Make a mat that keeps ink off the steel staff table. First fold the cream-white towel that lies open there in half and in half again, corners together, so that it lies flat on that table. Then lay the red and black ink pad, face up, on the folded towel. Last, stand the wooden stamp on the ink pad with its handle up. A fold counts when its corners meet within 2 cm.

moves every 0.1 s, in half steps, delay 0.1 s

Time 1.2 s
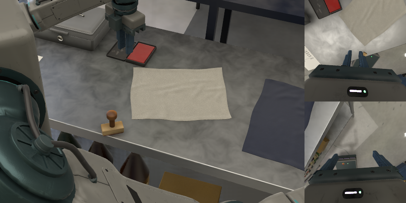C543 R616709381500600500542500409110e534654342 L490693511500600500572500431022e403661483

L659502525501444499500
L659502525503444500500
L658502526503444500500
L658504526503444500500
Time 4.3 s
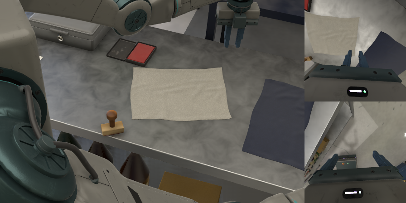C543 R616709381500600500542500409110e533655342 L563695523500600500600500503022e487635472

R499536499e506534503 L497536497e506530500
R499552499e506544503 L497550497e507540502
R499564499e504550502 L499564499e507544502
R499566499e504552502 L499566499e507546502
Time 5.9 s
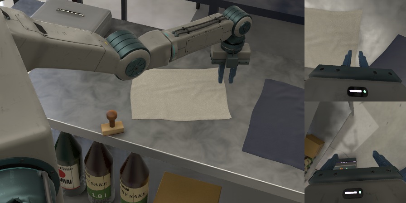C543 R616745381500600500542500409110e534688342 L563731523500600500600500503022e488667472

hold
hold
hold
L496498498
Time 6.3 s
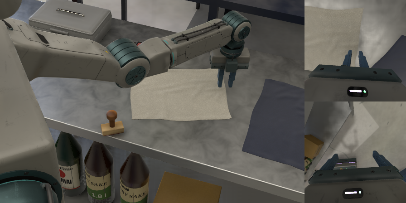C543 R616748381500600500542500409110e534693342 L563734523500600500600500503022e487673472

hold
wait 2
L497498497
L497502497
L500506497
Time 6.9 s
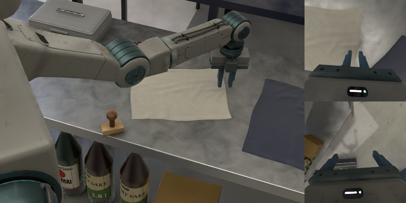C543 R616748381500600500542500409110e534693342 L563734523500600500600500503022e487673472

L500510497
L501512499
L500512497
L500512497
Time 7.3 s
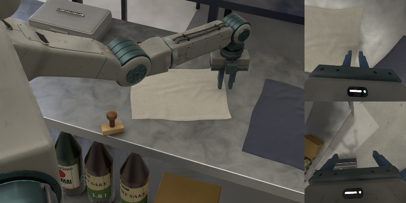C543 R616748381500600500542500409110e534693342 L564736523500600500600500503022e488672472

L500510497
L497512497
L497510497
L497512497
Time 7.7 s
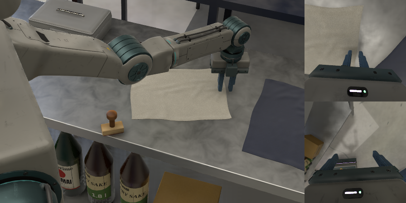C543 R616748381500600500542500409110e534693342 L564739523500600500600500503022e489671473

L497512497
L497512497
L494512497
L496512498
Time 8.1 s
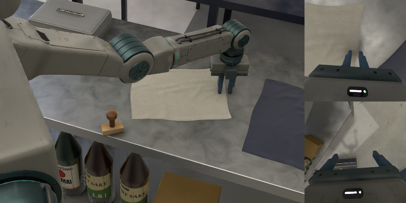C543 R616748381500600500542500409110e534693342 L564741523500600500600500503022e490670473

L496496496
hold
L497496497
hold
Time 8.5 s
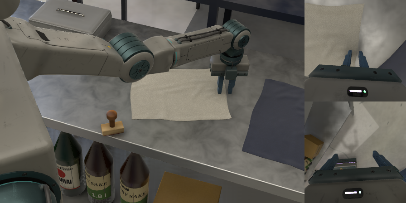C543 R616748381500600500542500409110e534693342 L564741523500600500600500503022e490669473

hold
L494496497
hold
L496500498
L496502498500502500490
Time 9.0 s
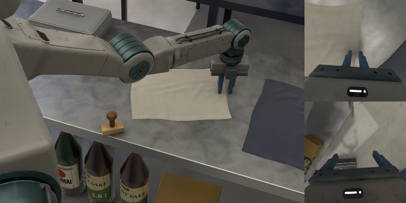C543 R616748381500600500542500409110e534693342 L564741523500600500600500503022e490670473

hold
hold
hold
hold
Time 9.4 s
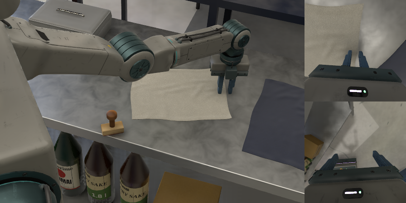C543 R616748381500600500542500409110e534693342 L564741523500600500600500502022e490669473

hold
L496502496500500500494
L496502496500500500494
L496502496500500500495
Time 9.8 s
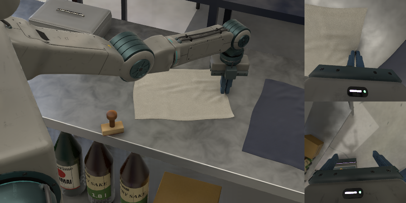C543 R616748381500600500542500409110e534693342 L564741523500600500600500502003e490669473

hold
hold
hold
hold
hold
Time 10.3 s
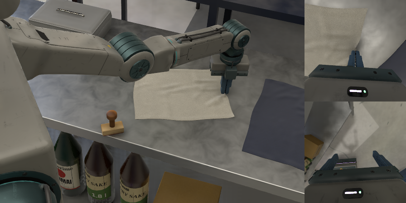C543 R616748381500600500542500409110e534693342 L564741523500600500600500502002e490669473

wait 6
L494496497501498486500
L493490498502498473500
L489484497502500460500
L485480498500500450500
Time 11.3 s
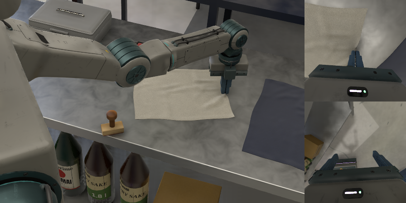C543 R616748381500600500542500409110e534693342 L564741523503600500600497502002e486675472

L480476496502500443500
L476476495502500438500
L472480493501502436500
L468486495503502435500
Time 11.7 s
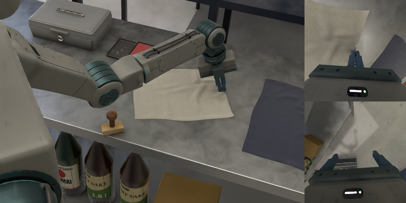C543 R616748381500600500542500409110e534693342 L562738523533594501594467503002e468693472

L466490496502502438500
L462492494501500445500
L463494496500500456500
L472494496
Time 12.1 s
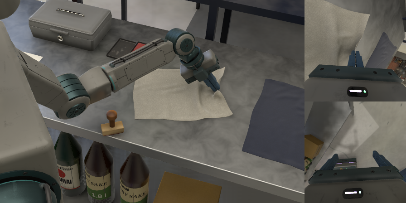C543 R616748381500600500542500409110e534693342 L557737523562579502579438502002e447703473

L485496498501500486500
L494496497
hold
hold
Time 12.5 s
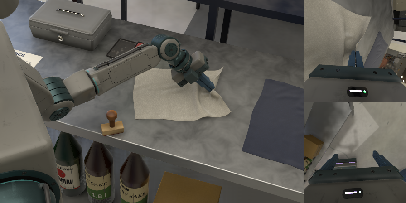C543 R616748381500600500542500409110e534693342 L554737523570571502571430502002e439706473

hold
hold
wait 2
L501498499
hold
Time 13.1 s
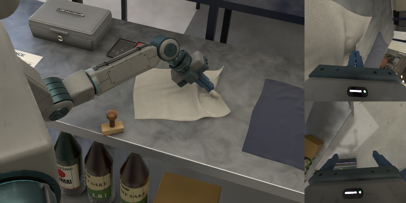C543 R616748381500600500542500409110e534693342 L553737523571571502571429502002e438706473

hold
L499496499
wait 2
L510488499500500494500
L524480500502500487500
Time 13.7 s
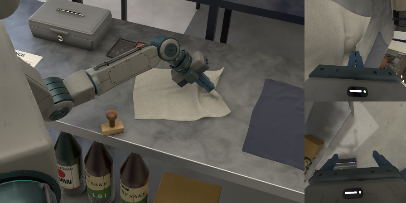C543 R616748381500600500542500409110e534693342 L554737523571571502571429502002e439706473

L535472500502500479500
L537472499501500475500
L527480500501500480500
hold
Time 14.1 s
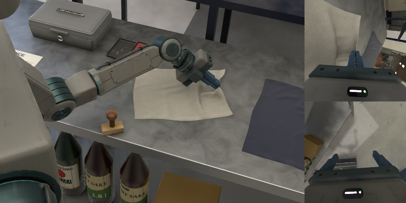C543 R616748381500600500542500409110e534693342 L559734523578563502563422501002e440706473

L504492499500500494500
hold
hold
hold
L509504497501500518500
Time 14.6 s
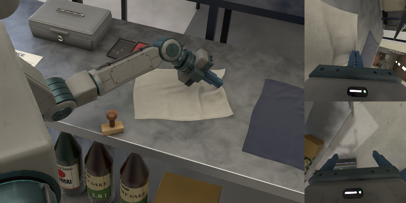C543 R616748381500600500542500409110e534693342 L560733523580560502560420501002e440706473

L520512498498500540500
L531518498498500559500
L530520500499500572500
L520522498498500581500
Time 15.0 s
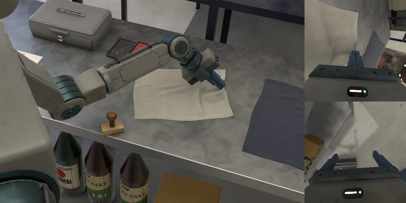C543 R616748381500600500542500409110e534693342 L562734523572569501569428501002e449703472

L504520499498498583512
L494512497499498575500
L489504497499500561500
L487500495500500547500
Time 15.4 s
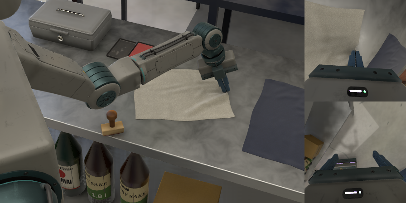C543 R616748381500600500542500409110e534693342 L565739523538593500593462502002e471690472

L489498497500500538500
L492500497500500530500
L492498497500500524500
hold
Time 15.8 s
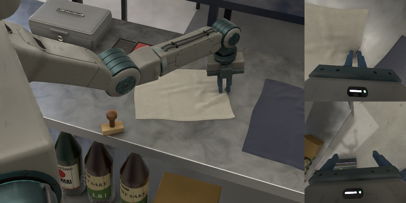C543 R616748381500600500542500409110e534693342 L564740523510599500599490502014e483679472

hold
L496496498500500503500
hold
hold
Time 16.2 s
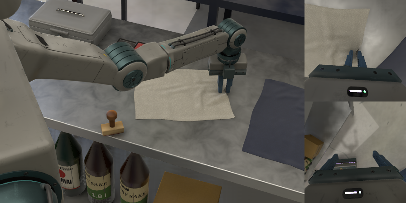C543 R616748381500600500542500409110e534693342 L563740523504600500600496502014e486676472

hold
L506498500500500503503
L510498502501500507500
L511496506
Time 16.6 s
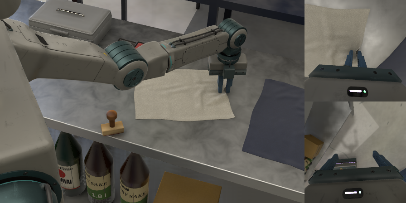C543 R616748381500600500542500409110e534693342 L564740523503600500600497502014e487674472

L508496509
L503496509
L495494507500500500500e530422518
Le521442514
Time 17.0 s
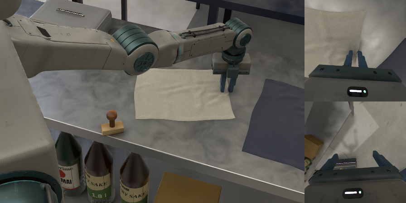C543 R616748381500600500542500409110e534693342 L566741525500600500600500502017e493663474

hold
hold
L493494495
hold
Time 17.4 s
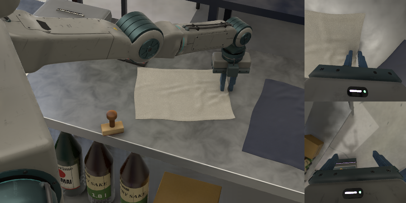C543 R616748381500600500542500409110e534693342 L566740526500600500600500502017e495656476

hold
hold
L492494494500500500503e496518498
L489494494e490536498
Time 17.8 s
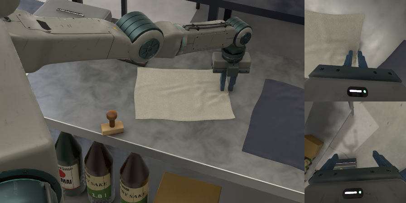C543 R616748381500600500542500409110e534693342 L566740526500600500600500502017e495656476

L489498494e492530497
L490500495e497508500
Le504490502
L493498495
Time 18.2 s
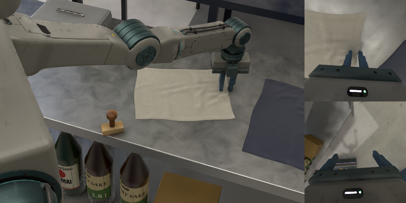C543 R616748381500600500542500409110e534693342 L565741526500600500600500502020e493661475

hold
hold
hold
L493496495500500500492
hold
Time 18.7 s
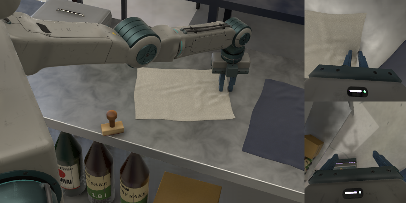C543 R616748381500600500542500409110e534693342 L565741526500600500600500502020e494660475

L495496494500500500492
Le503496500
hold
hold
L493496495500500500497
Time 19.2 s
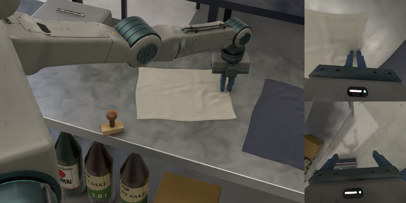C543 R616748381500600500542500409110e534693342 L565741526500600500600500502012e494660475

hold
L493496495500500500495
hold
hold
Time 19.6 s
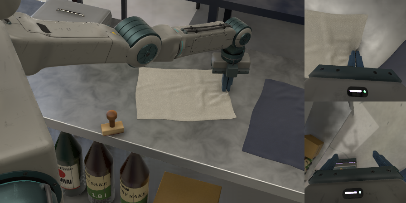C543 R616748381500600500542500409110e534693342 L565741526500600500600500502002e494659475

hold
hold
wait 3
L496496498502500490500
L494492497501500480500
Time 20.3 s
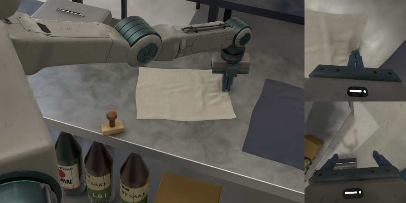C543 R616748381500600500542500409110e534693342 L565741526500600500600500502002e494659475

L490490495501500475500
L489486494500500470500
L490484495501500466500
L490482495502500452500
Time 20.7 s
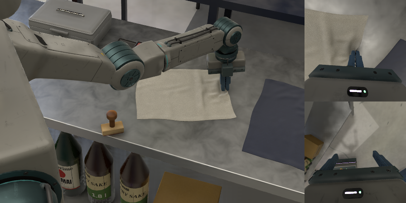C543 R616748381500600500542500409110e534693342 L565740526513599500599487502002e484676474

L486478497502500438500
L482478495501502425500
L477476496503502421500
L473478495503500424500
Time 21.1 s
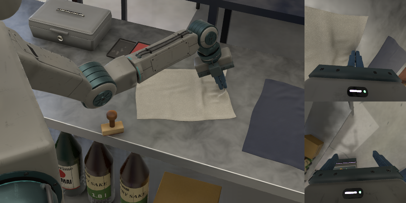C543 R616748381500600500542500409110e534693342 L563738526544590501590456502002e467693473

L472478496501500434500
L477482496500500453500
hold
L494492497
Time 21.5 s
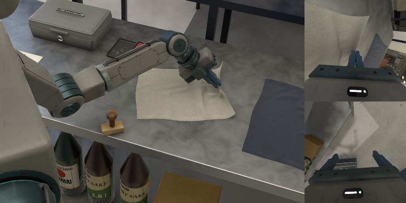C543 R616748381500600500542500409110e534693342 L559735525570572502572430501002e446703474

hold
hold
hold
L499496499
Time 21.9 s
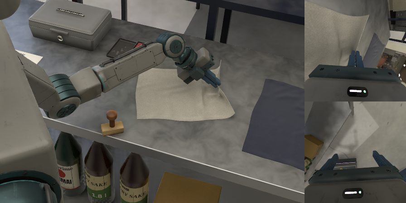C543 R616748381500600500542500409110e534693342 L559735525573568502568427501002e443704474

hold
hold
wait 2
L489498500499512496500
L477498502499522493500
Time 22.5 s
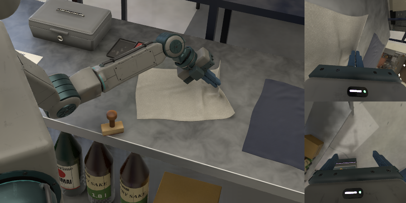C543 R616748381500600500542500409110e534693342 L559735525573568502568427501002e443704474

L463500504500524494500
L456502503501520499500
L466502499
hold
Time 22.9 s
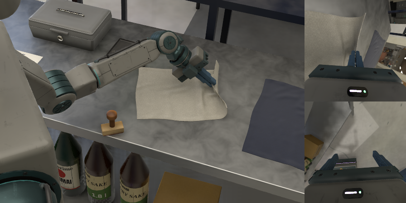C543 R616748381500600500542500409110e534693342 L554735526574566493566425494002e439703477

hold
L497496497500502500500
hold
hold
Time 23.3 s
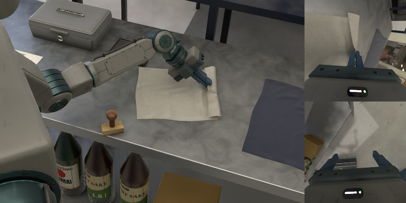C543 R616748381500600500542500409110e534693342 L552736526574567492566426492002e437703478

L499496499
L496496498
L479500498501494507500
L458504496501488516500
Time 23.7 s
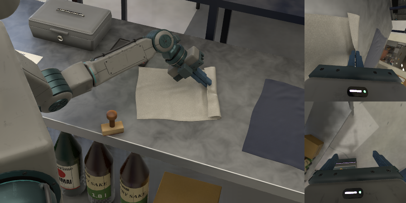C543 R616748381500600500542500409110e534693342 L552736526574567491566426492002e437703478

L437506493502486526500
L422504493502486531500
L410502494503484535500
L401500493501484537500
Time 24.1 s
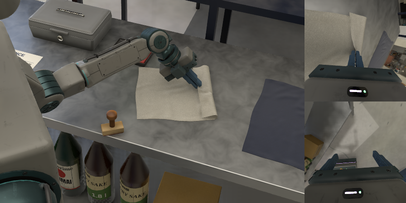C543 R616748381500600500542500409110e534693342 L542737525565576497576435497002e431704478

L393496493501488537500
L387494493499492534500
L387492493500498530500
L391492494499500525500
